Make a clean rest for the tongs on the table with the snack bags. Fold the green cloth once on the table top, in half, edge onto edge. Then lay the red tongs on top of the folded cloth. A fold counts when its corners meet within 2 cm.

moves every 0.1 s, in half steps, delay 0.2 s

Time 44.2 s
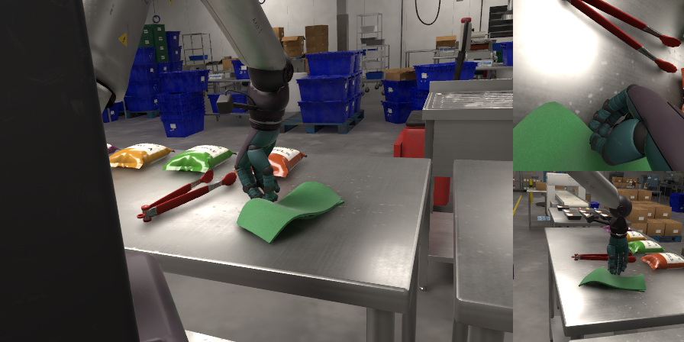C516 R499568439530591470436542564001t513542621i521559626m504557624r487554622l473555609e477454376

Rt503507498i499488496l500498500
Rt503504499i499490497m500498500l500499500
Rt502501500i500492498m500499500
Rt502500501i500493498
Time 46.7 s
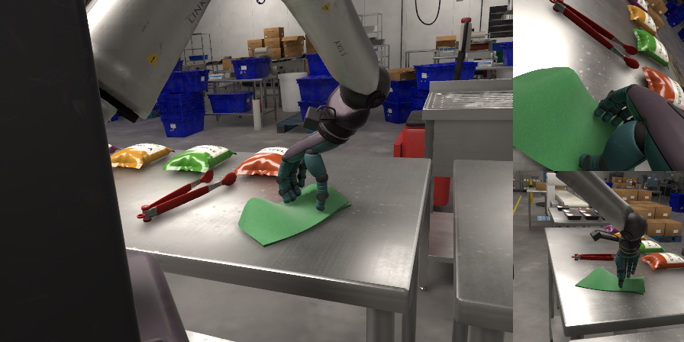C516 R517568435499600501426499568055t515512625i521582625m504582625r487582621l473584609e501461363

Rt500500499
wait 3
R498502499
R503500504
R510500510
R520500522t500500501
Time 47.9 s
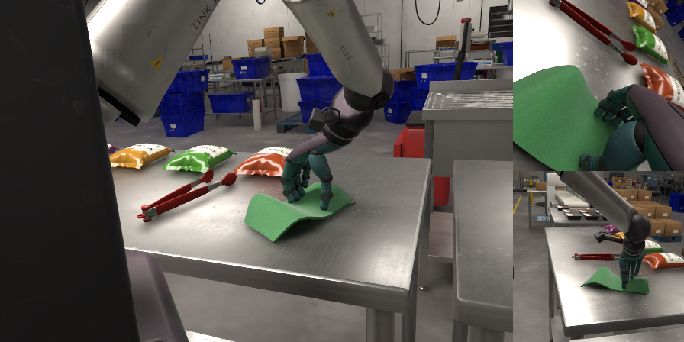C516 R520568439499600501426499568055t515512625i521582625m504582625r487582621l473584609e503465366

R542502545t499500500
R538500543
R536500540
R525500529
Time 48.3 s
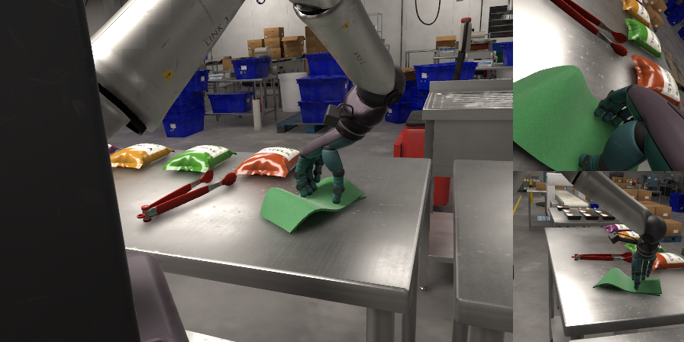C516 R527569447499600500426499568055t516512625i521582625m504582625r487582621l473584609e507471372

R514500517
R506500506t499500499
hold
hold
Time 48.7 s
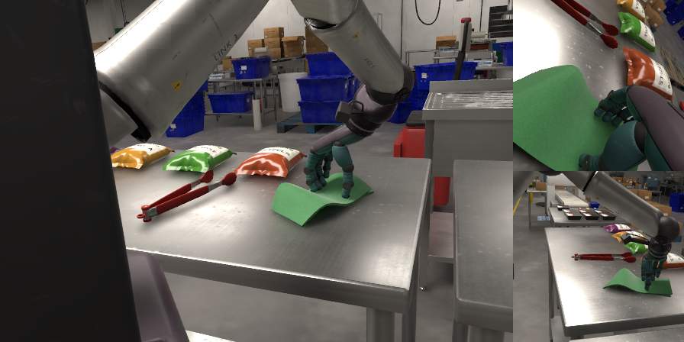C516 R531569452499600500426499568055t515512625i521582625m504582625r487582621l473584609e508475374

Rm501500500
R498494499498500499500
R495476502492500494500t499499500
R488456505483500484500
R477446508476500478500
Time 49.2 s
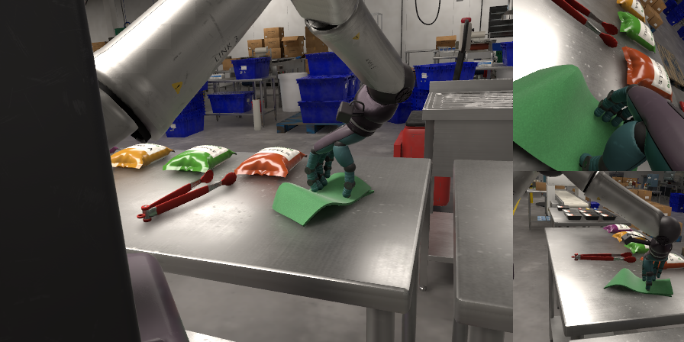C516 R532568452500600500427500568055t515512624i521582625m505582625r487582621l473584609e507474375

R467448507469500474500t500500501m499500500
R458458507467500473500
R452466506466502470500
R448472504466502470500
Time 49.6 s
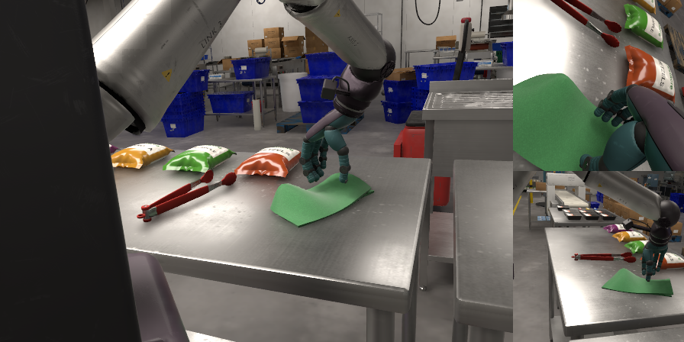C516 R529561453512598486428518567056t514511624i521582625m504582625r487582621l473584609e497468380

R446478503466502470500
R449484502466502470500
R453494502466502470500
R459512501472502476500
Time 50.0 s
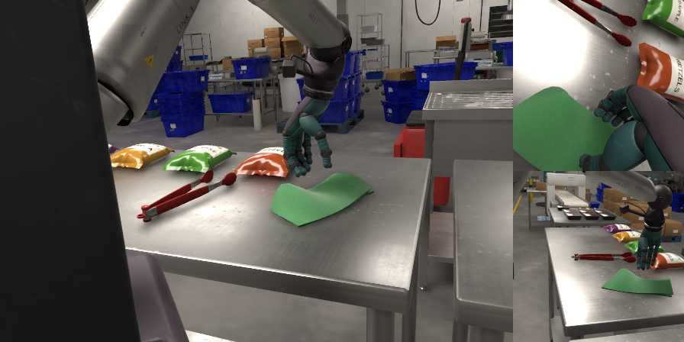C516 R521556453527590467433543561055t514512625i521582625m504582625r487582621l473584609e485465386

R467530498478502481500
R477540497486502488500
R486540497490502493500
R490534497
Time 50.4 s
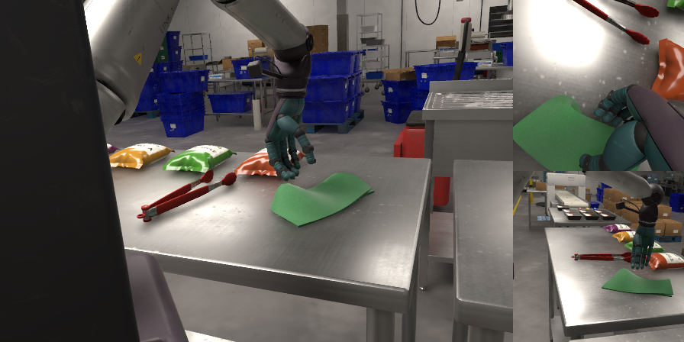C516 R515558453538579453441560554055t514512625i521582625m504582625r487582621l473584609e478466393

R495526497497500496500
R497516496
R497506496498500499500
hold
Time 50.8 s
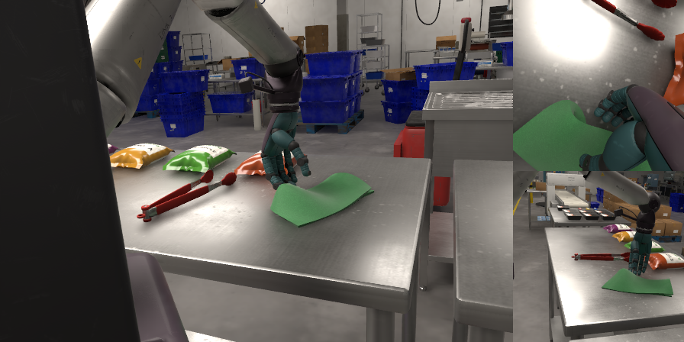C516 R514564452540577450443564552055t514512625i521582625m504582625r487582621l473584609e477468395

hold
hold
R497498496499486502500
R495496493496472503500
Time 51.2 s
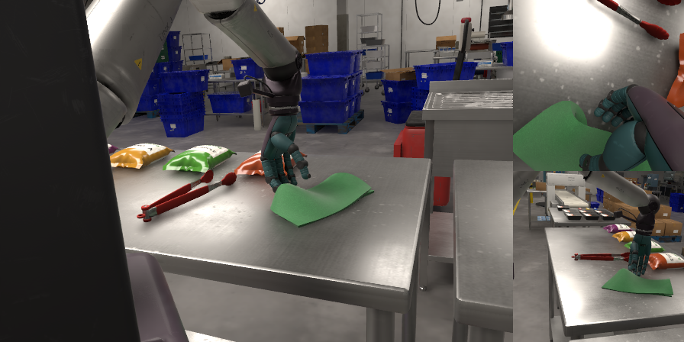C516 R513564452540576449443564551055t514512625i521582625m504582625r487582621l473584609e477469395

R491494491494460503500
R490494490494458503500
R492494489492456502500
R495496488494458503500
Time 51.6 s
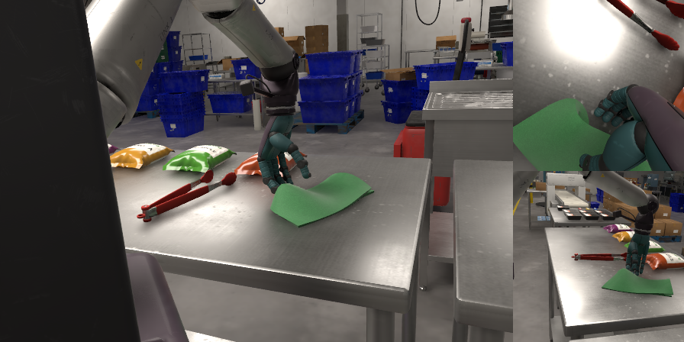C516 R513564452548576455434565538055t514512625i521582625m504582625r487582621l473584609e477468395

R508496481494470503500
R521496473496484503500
R532498470
R535498469500498500500
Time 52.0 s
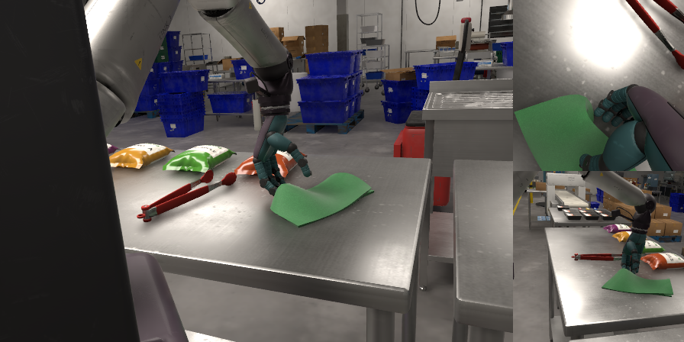C516 R514563449554575462427564522055t514512625i521582625m504582625r487582621l473584609e478467394

R530498473
R525498479
R517498486
hold
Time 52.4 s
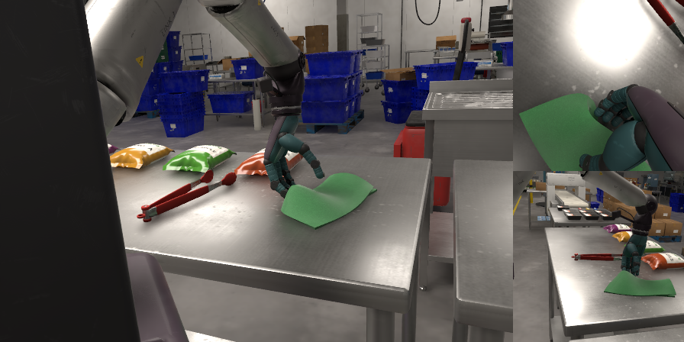C516 R519563445555575463426564522055t514512625i521582625m504582625r487582621l473584609e480466391

hold
hold
R497496501488492505500
R497496505476484507500
R498496508467478510500
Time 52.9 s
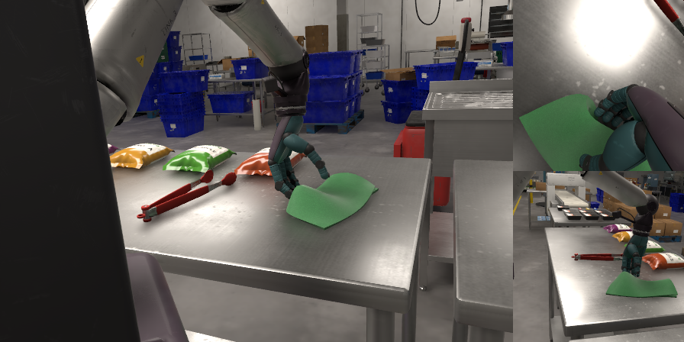C516 R520563445555575463426564521055t514512625i521582625m504582625r487582621l473584609e480467391

R503496506467478510500
R514496496478484507500
R524496485
R528498481
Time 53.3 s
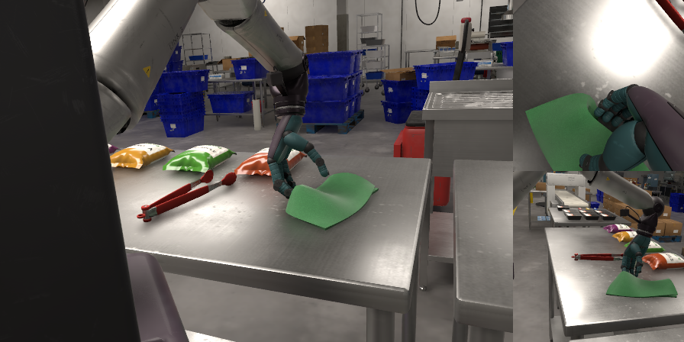C516 R521563446555571456421562500055t514512625i521582625m504582625r487582621l473584609e482475398

R527498480
hold
R506498492
hold
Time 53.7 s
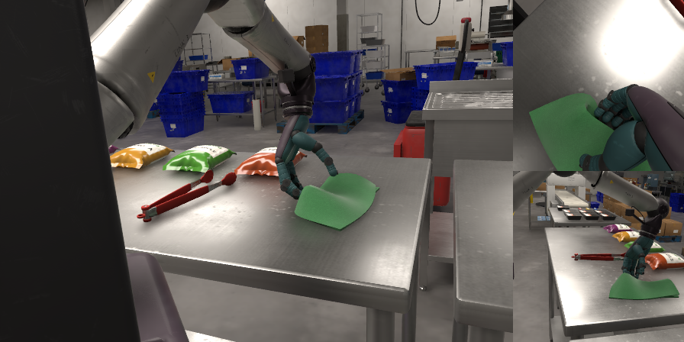C516 R525563443556570456421561498055t514512625i521582625m504582625r487582621l473584609e484475397

hold
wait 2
R494484503505514498500t501488500i500512500m500512500r500513500l500511498
R489468512513528498500t501487500i500513500m500514500r500514500l500512497
R484456517517538498500i500511500
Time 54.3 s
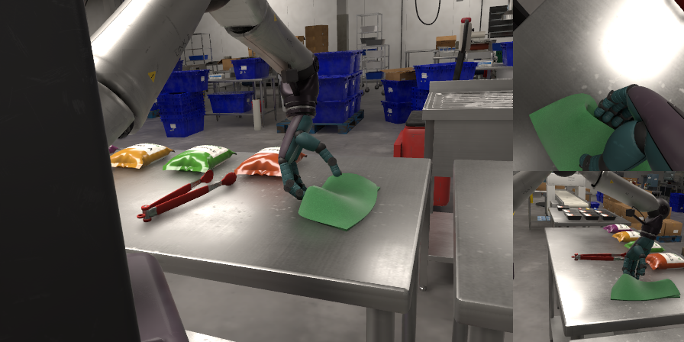C516 R525562443554571455421562502067t515506625i521588626m504588626r487589622l473591608e484475397

R484452517520542497500r500504500l500503499
R485454515520544497500
R486456513520544497500
R488466505520542497500
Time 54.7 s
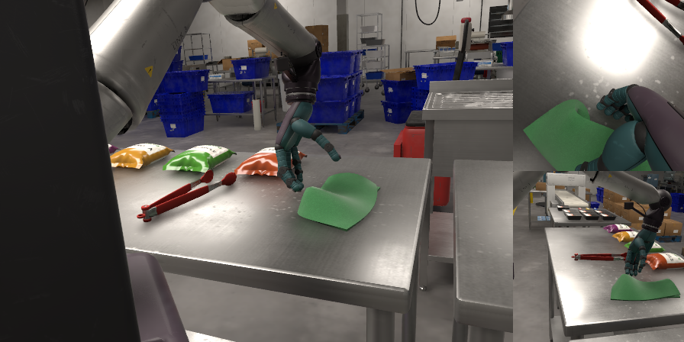C516 R522555446546574451425562524082t515499625i521595625m504596625r487596621l473595607e483471394

R494474499521542495500
R498484492521542495500
R501490489521542495500
R502494488520542497500
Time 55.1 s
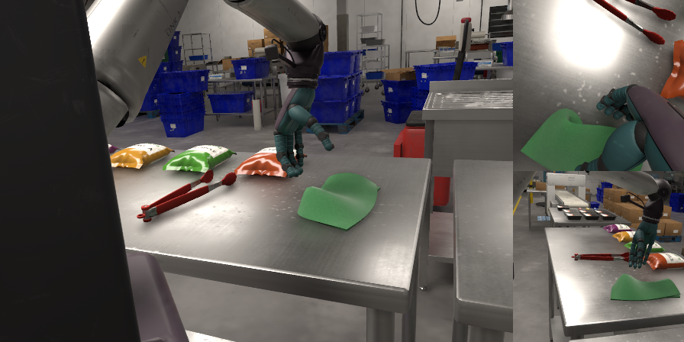C516 R521551447535579450436559549082t515498625i521595625m504596625r487596622l473596606e482465389

R503494486520544497500
R504496484520544497500
R503496481521542495500
R503498481521542495500
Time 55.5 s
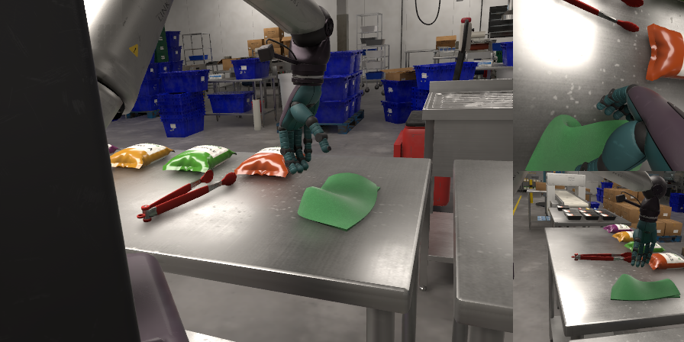C516 R521550445523585452454553572082t515498625i521595625m504596625r487596622l473596606e480460383

R503498481521542495500
R503498481520542497500
R503496481520542497500
R503496481521542495500
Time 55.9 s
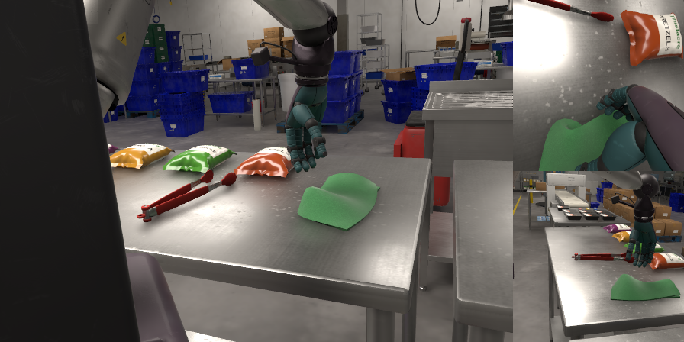C516 R521550443515589457472546585082t515498625i521595625m504596625r487596622l473596606e478455377

R504498480521544495500
R504498480521542495500
R503498481520542497500
R503498481520542497500
